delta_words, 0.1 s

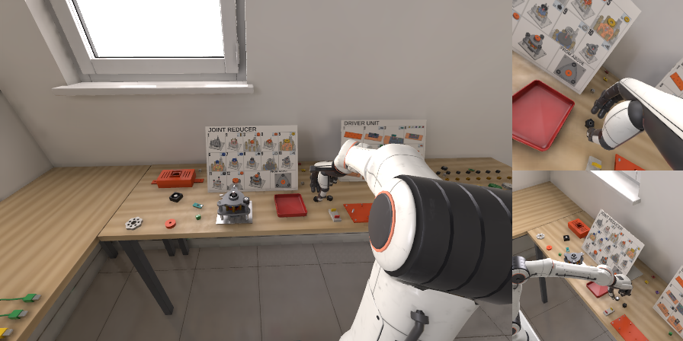R 266 539 633, 0 100 1, -3 -1 100, 34, tips 21 39 177, 33 94 178, 9 94 178, -14 57 94, -30 56 84. Base. Camera 586, 0 56 83, 100 0 0

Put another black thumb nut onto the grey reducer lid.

R down 3 open 1t500500500i500500499m500500500r500500500l500500500 B500500500
